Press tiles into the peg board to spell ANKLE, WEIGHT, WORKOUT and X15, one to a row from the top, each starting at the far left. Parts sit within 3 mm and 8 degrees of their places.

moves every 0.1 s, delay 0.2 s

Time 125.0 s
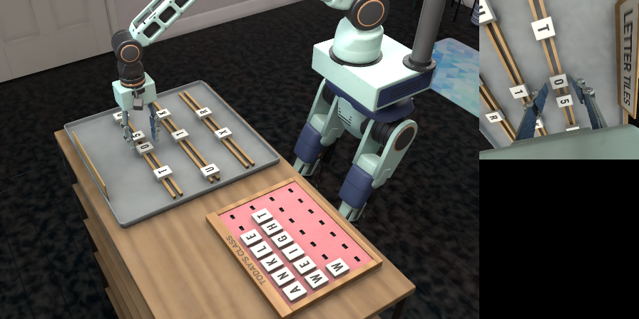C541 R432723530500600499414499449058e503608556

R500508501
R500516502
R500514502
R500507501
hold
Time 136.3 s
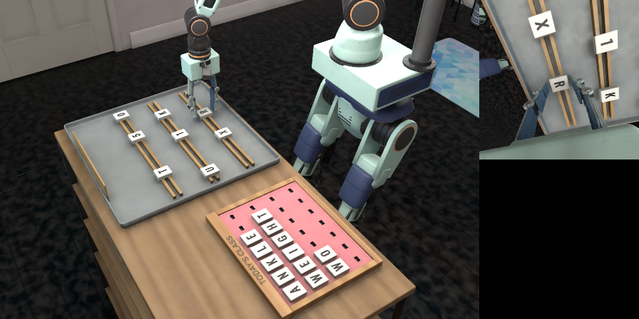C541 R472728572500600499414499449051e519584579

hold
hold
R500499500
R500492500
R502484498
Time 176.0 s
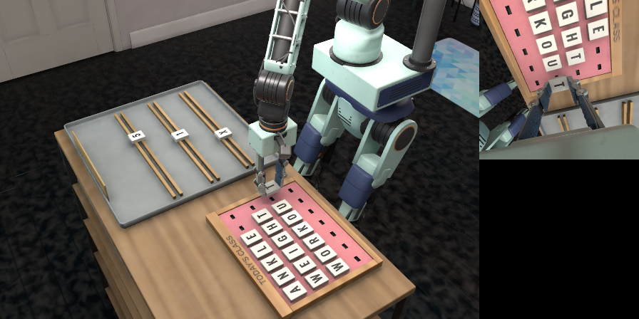C541 R518721480499600499414499449041e542581528

hold
hold
R500500500
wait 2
R500506501
R500511501
R500511501
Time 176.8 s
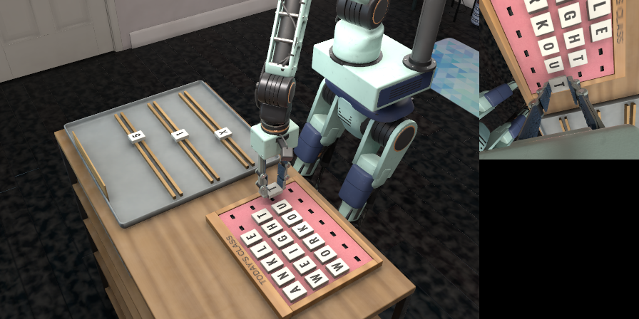C541 R519722479500600499414499449041e542581527

R500510501
R500509501
R500508501
R500508501
hold
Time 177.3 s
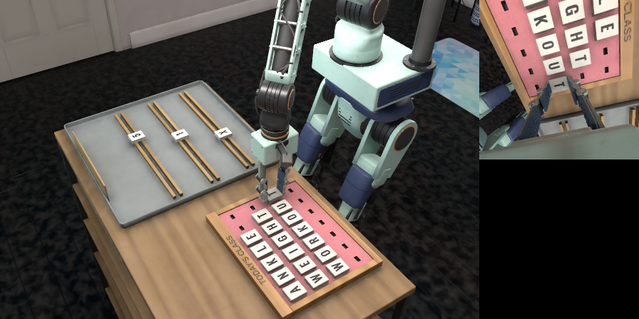C541 R519727480500600499414499449041e540584525

hold
R500502501501500500515
R500502501501500500506
R500501501
hold
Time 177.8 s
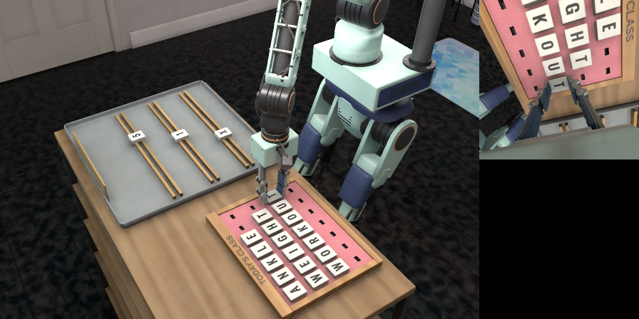C541 R519728480499600499414499449043e540585524

R500498500
R500493500
R499485503500500500511
R494480512
R488481523
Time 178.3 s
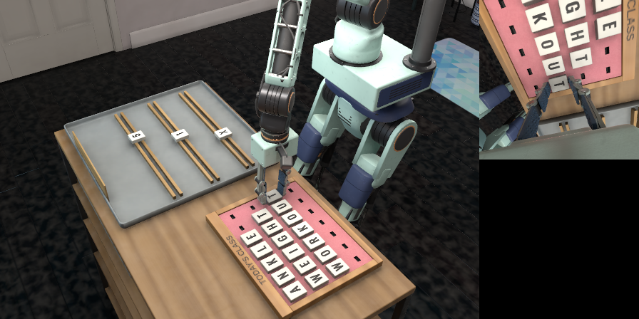C541 R519727480499600499414499449047e540584524

R483487535e498486525
R479494542e495489525
R477498545e491492526
R476499546e489494526
R476500546e490495525
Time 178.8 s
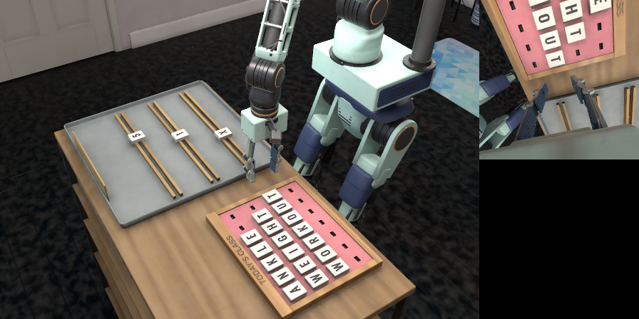C541 R512720494499600499414499449058e540577536

R478500546e491496524
R478500546e492497525
R478500545e492498525
R479500545e492499525
R479500544e492500524
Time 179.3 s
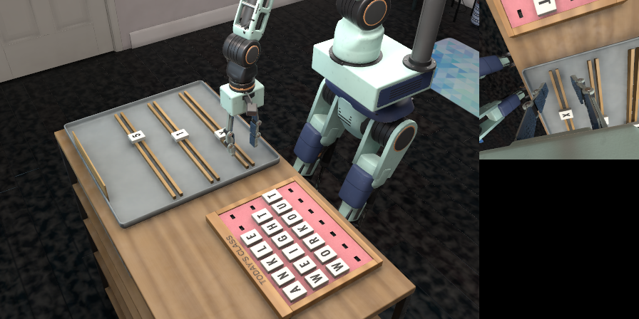C541 R500719520499600499414499449058e535574551

R481503539500500500500e491502520
R483507533
R488509522
R493508513
R497505506
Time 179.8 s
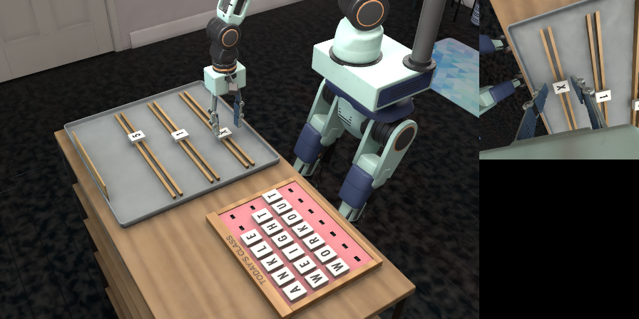C541 R489721542500600498414499449058e530575564

R498502502
hold
hold
R500500499
hold
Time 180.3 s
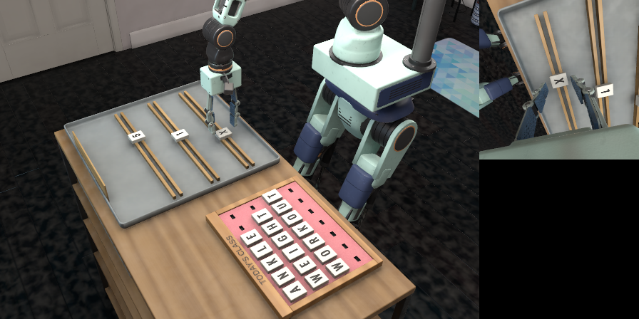C541 R487723546500600499414499449058e527577565

R500500500
hold
R500501500
R500507499
R501513499
R501512499
